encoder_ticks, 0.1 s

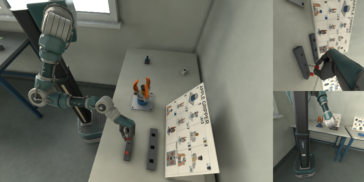R joints -34 19 33 114 -1 -46 -14, 282 -542 882, -8 -68 -73, 99 -12 1, 4, tips 15 31 124, 16 55 126, 6 45 65, -10 42 58, -22 41 52. Torso joints 814. Base. Camera 269 -827 1653, 12 60 -79, 98 -21 -1
1656,2267,2426,3350,2033,1525,1889,4,15,31,124,16,55,126,6,45,65,-10,42,58,-22,41,52,814,0,0,2048

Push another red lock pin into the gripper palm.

1691,2263,2450,3397,2092,1408,1927,0,15,40,122,17,47,123,6,45,64,-10,41,58,-21,41,53,814,0,0,2048
